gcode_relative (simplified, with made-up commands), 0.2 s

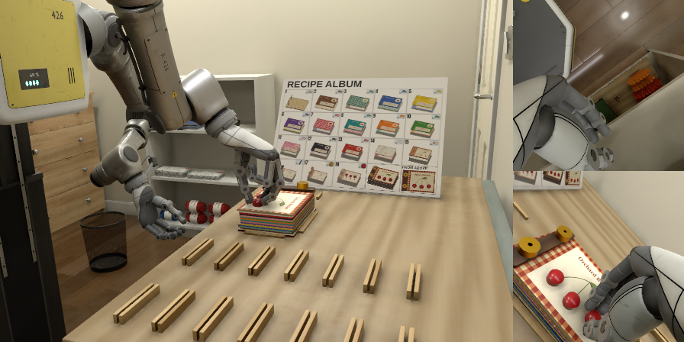R 580 42 918, 1 -5 -100, 96 27 -1, 12, tips 16 34 135, 26 60 136, 7 65 136, -11 45 65. L 275 232 752, 94 0 -34, 34 1 94, 14, tips 16 -36 134, 25 -66 136, 6 -66 135, -11 -67 131. Base. Camera 913 -776 1198, -37 90 -25, 93 37 -4

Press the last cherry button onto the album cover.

T1 G91 G1 X0.0 Y0.1 Z-2.1 A0.0 B0.0 C0.0 S0.3
T2 G91 G1 X0.0 Y0.0 Z0.0 A0.0 B0.0 C0.0 S14.1
